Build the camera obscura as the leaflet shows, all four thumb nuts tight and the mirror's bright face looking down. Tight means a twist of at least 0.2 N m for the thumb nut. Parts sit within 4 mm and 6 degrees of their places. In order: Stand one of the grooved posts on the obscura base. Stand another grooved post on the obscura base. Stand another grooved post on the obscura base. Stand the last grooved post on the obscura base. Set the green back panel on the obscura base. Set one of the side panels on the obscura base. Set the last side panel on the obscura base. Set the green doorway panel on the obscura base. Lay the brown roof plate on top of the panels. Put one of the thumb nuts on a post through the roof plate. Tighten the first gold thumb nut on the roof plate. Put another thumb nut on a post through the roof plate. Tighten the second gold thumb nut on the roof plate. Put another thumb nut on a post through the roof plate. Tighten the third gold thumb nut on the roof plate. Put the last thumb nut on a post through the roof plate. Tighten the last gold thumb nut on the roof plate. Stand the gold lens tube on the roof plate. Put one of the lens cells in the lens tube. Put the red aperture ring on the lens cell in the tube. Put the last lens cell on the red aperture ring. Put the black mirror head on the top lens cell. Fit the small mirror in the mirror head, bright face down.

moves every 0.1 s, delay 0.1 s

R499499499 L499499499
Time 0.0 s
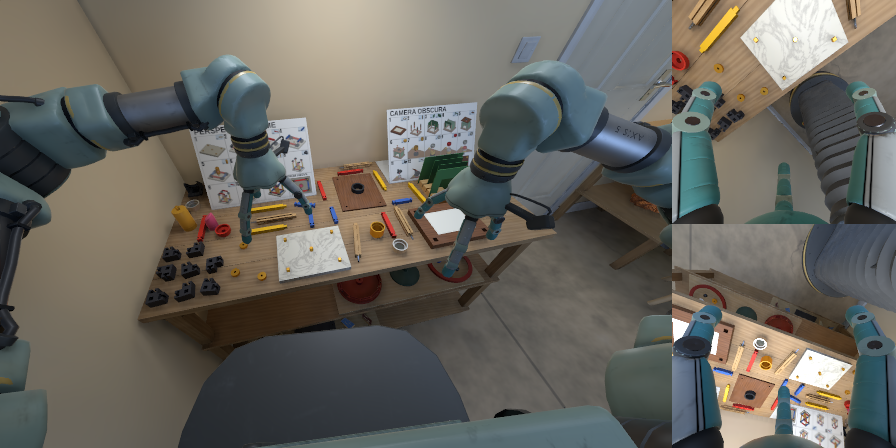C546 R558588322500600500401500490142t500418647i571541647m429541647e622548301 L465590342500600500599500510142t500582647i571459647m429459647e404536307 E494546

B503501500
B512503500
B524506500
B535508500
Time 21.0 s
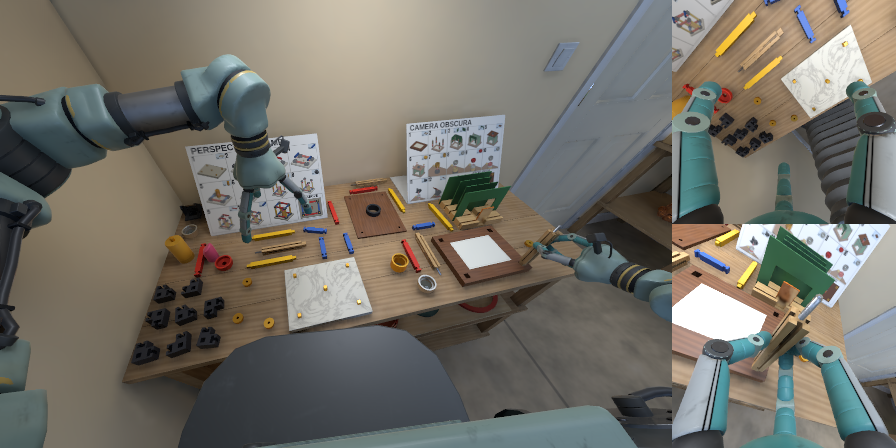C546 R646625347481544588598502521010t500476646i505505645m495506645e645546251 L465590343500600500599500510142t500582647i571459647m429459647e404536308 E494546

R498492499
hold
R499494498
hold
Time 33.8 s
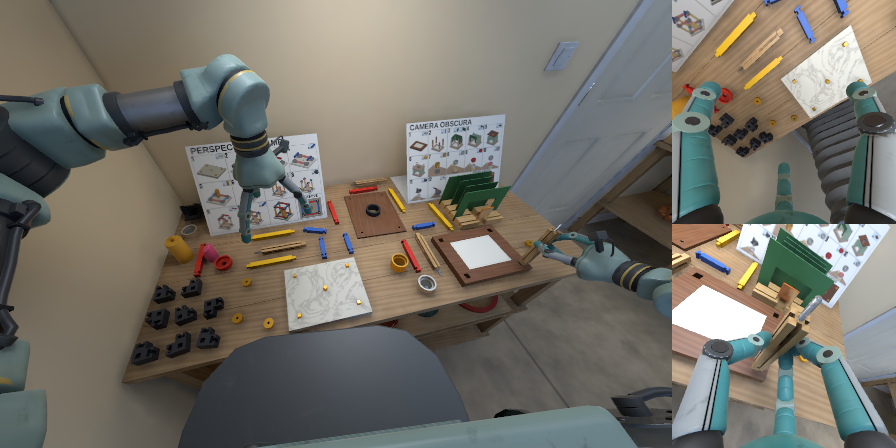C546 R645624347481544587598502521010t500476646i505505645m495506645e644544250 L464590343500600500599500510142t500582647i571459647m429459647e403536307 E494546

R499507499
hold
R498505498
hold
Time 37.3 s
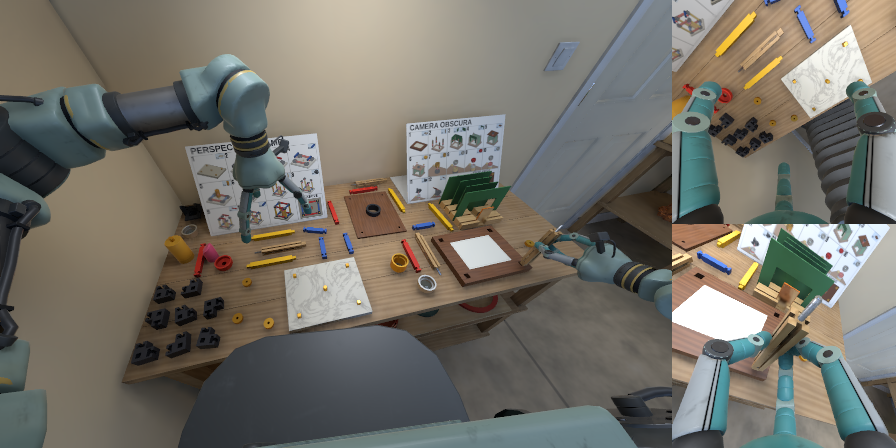C546 R645624346481544587598502521010t500476646i505505645m495506645e644543250 L464590343500600500599500510142t500582647i571459647m429459647e403536307 E494546

R502500503
R502501502498500501500
R501502501499500501500
R500504499
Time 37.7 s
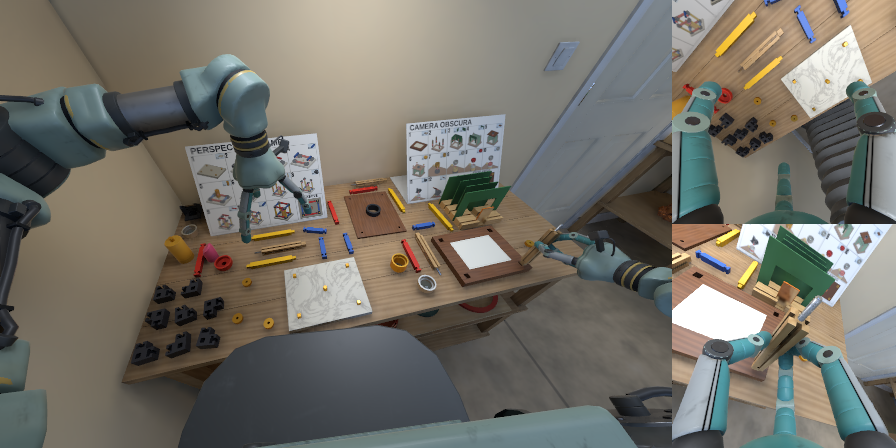C546 R646625347480545587598503521010t500476646i505505645m495506645e644544251 L464590343500600500599500510142t500582647i571459647m429459647e403536307 E494546

R499506499
hold
R499504498
hold
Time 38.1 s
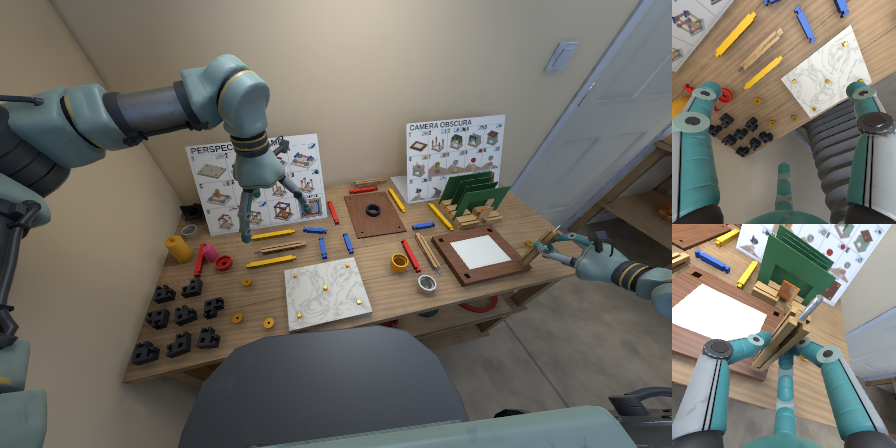C546 R646625348480545587598504521010t500476646i505505645m495506645e644546251 L464590343500600500599500510142t500582647i571459647m429459647e404536308 E494546

hold
R499499498
R499495498
R499493498
R499492498
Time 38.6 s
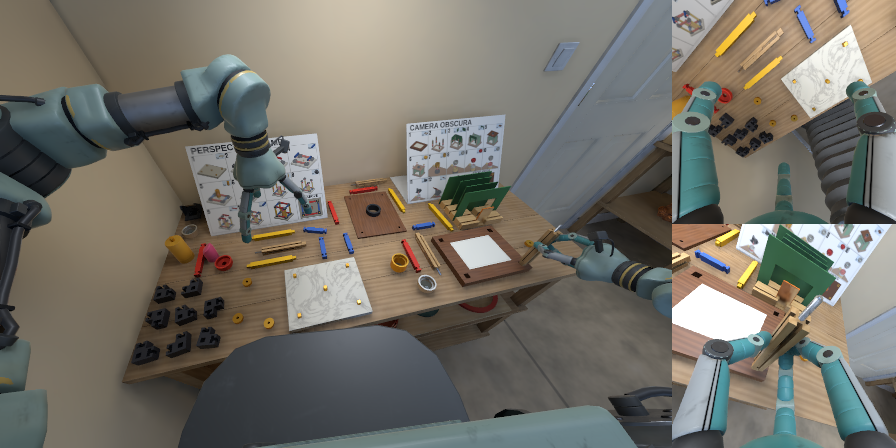C546 R646625347480545587598504521010t500476646i505505645m495506645e644545251 L465590343500600500599500510142t500582647i571459647m429459647e404536308 E494546

R499492498
R499494498
hold
hold
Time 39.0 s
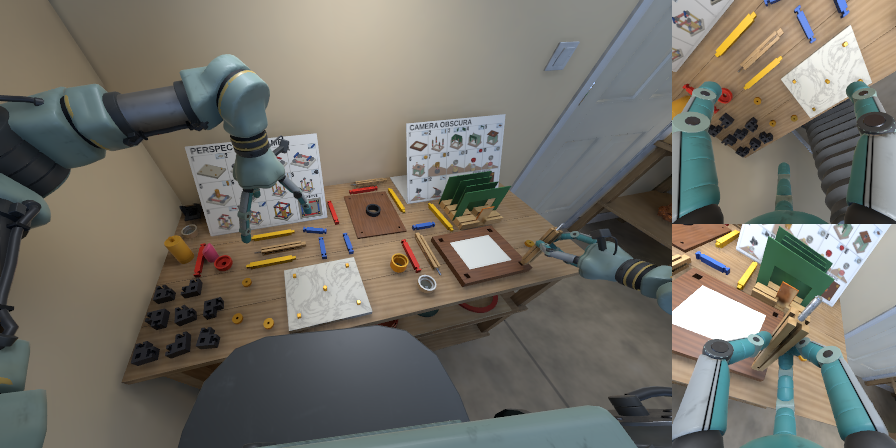C546 R646624347480546587598504521010t500476646i505505645m495506645e644544251 L464590343500600500599500510142t500582647i571459647m429459647e403536307 E494546

hold
R497500499
R496501498
R496502498
R497502498
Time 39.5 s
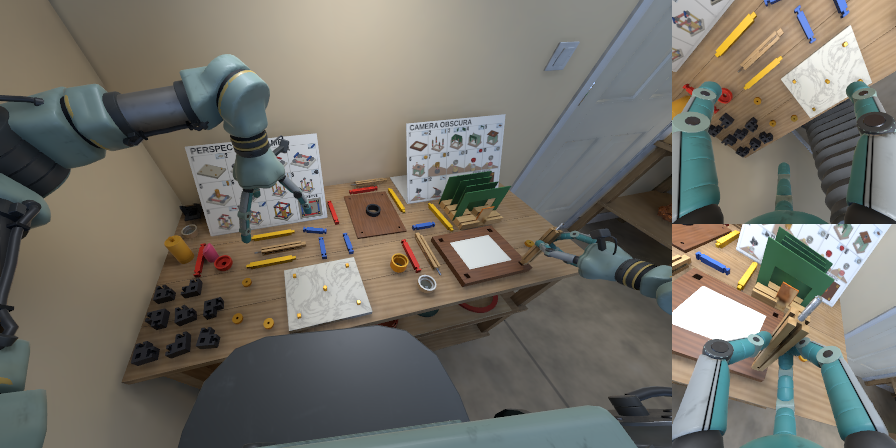C546 R646624347480545587598504521010t500476646i505505645m495506645e644544251 L464590343500600500599500510142t500582647i571459647m429459647e403536307 E494546

R498505499
R498507500
hold
hold
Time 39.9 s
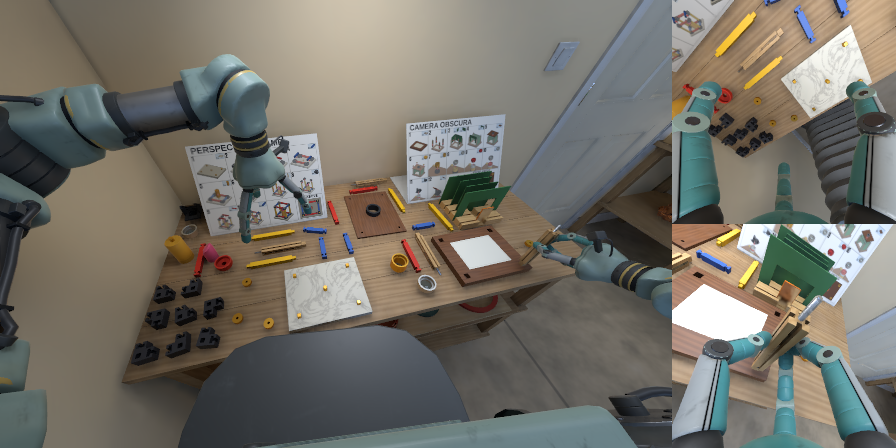C546 R645625347480545587598504521010t500476646i505505645m495506645e644545251 L464590343500600500599500510142t500582647i571459647m429459647e403536307 E494546

R499504498
hold
hold
R499500498
R499496497
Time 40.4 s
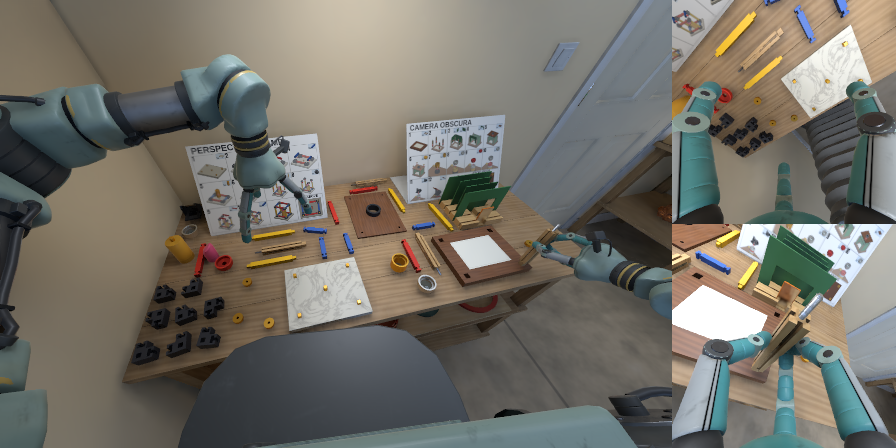C546 R646625348480545587598504521010t500476646i505505645m495506645e645546252 L465590343500600500599500510142t500582647i571459647m429459647e404536308 E494546

R499493498
R499492498
hold
hold
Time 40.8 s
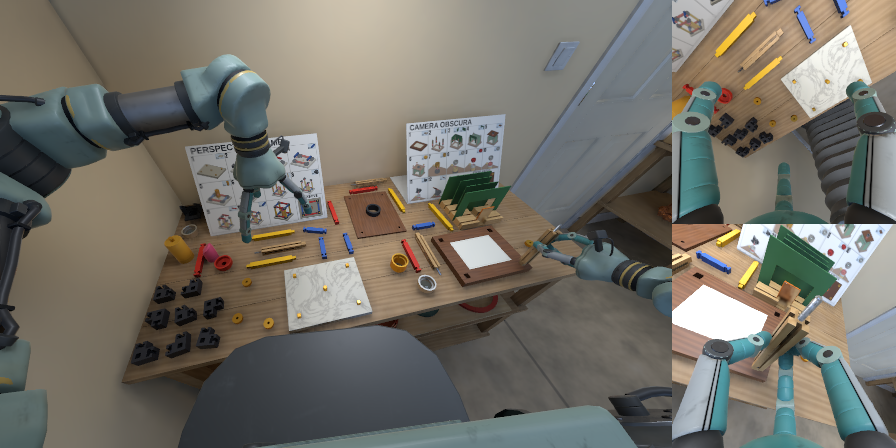C546 R645625347480546587598504521010t500476646i505505645m495506645e644544251 L464590343500600500599500510142t500582647i571459647m429459647e404536307 E494546

hold
R499498499
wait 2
R500497499502500499500
R500496500503500498500
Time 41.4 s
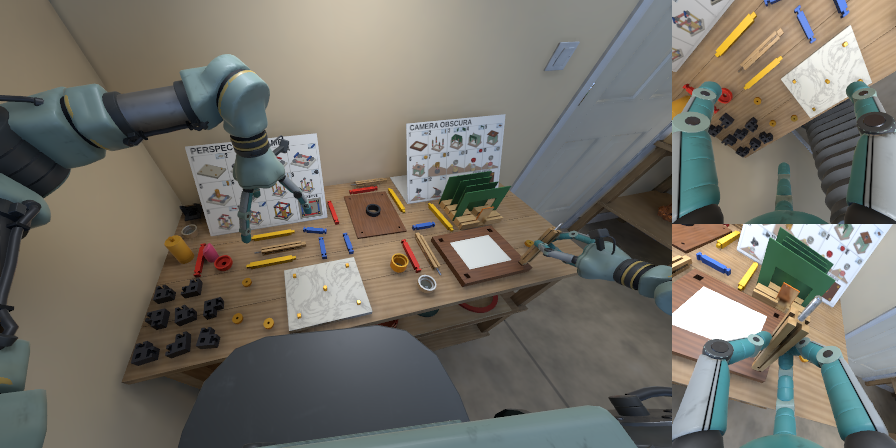C546 R645624347480545587598504521010t500476646i505505645m495506645e644544251 L464590343500600500599500510142t500582647i571459647m429459647e403536307 E494546

R500497500503500498500
R500499499
hold
hold
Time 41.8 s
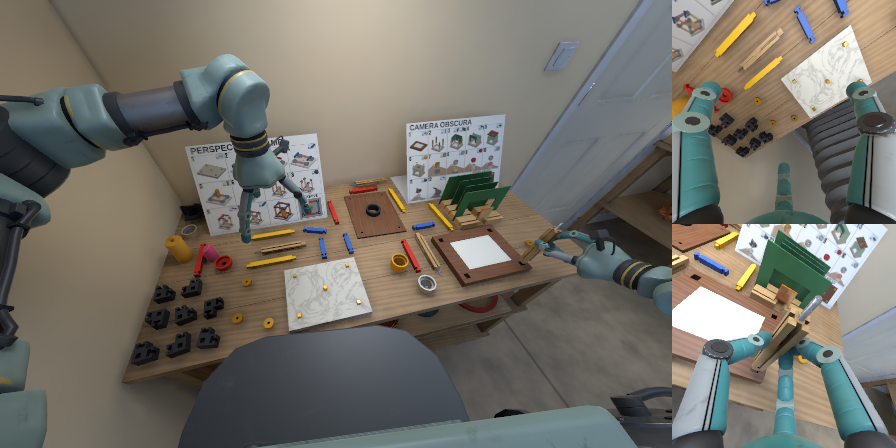C546 R646623348481544588598501521010t500476646i505505645m495506645e644545251 L464590343500600500599500510142t500582647i571459647m429459647e403536307 E494546

R499499499
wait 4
R498499499
R498500499
R498502499
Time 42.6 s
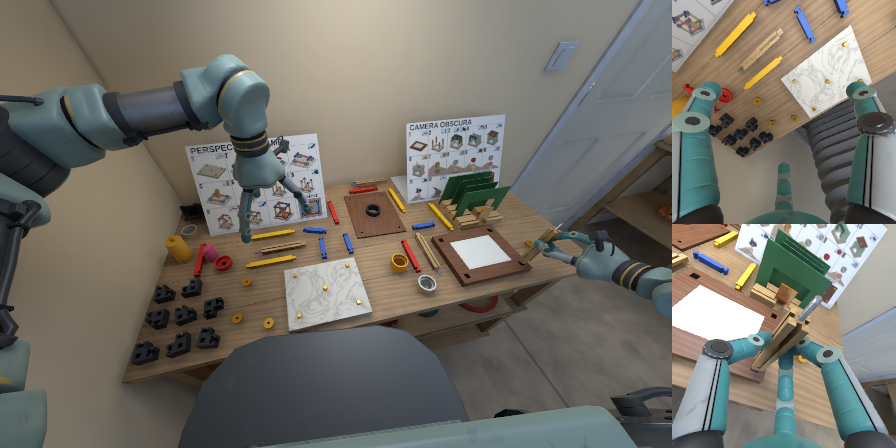C546 R646624348481543588598501521010t500476646i505505645m495506645e644545251 L464590343500600500599500510142t500582647i571459647m429459647e403536307 E494546

R498504499
R498506499
R499505498
R499504498
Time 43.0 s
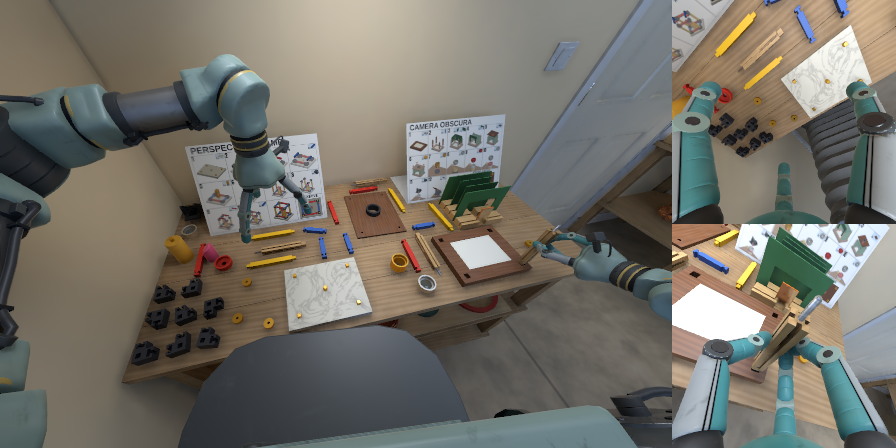C546 R646625348481543588598501521010t500476646i505505645m495506645e644546251 L464590343500600500599500510142t500582647i571459647m429459647e403536307 E494546

hold
hold
R499499498
R499496498
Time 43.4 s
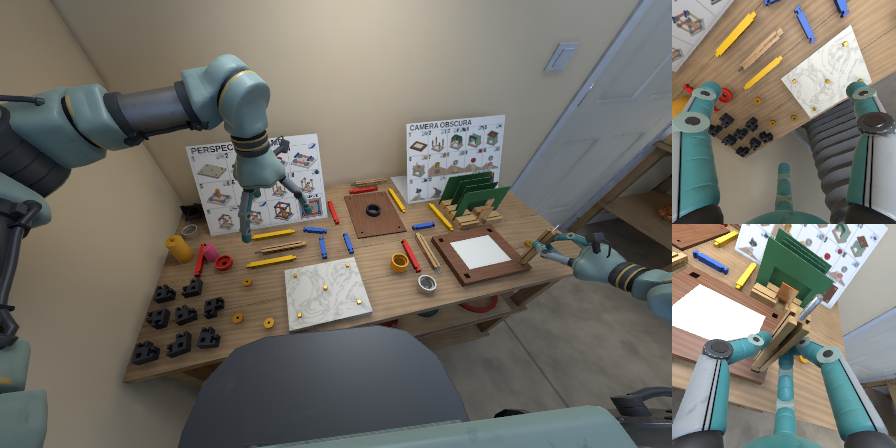C546 R646625348481543588598502521010t500476646i505505645m495506645e645547251 L465590343500600500599500510142t500582647i571459647m429459647e404536308 E494546

R499493498
R499492498
hold
hold
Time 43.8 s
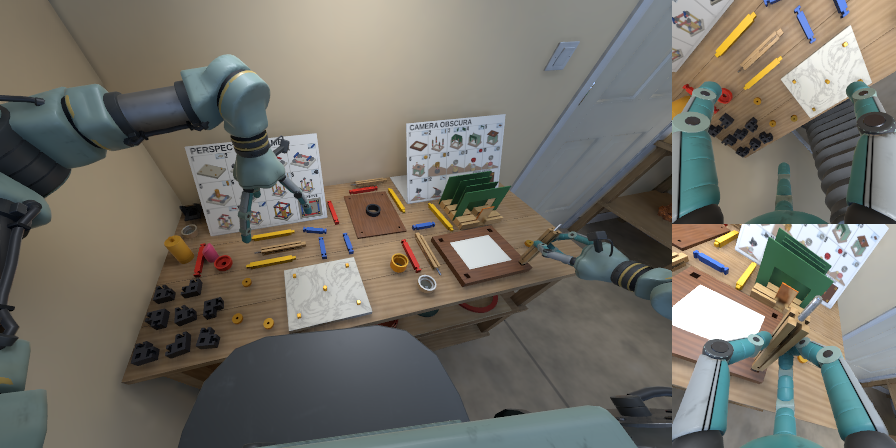C546 R646624348481543588598501521010t500476646i505505645m495506645e644545251 L464590343500600500599500510142t500582647i571459647m429459647e403536307 E494546

hold
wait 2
R499499498
R499500497
R499501497
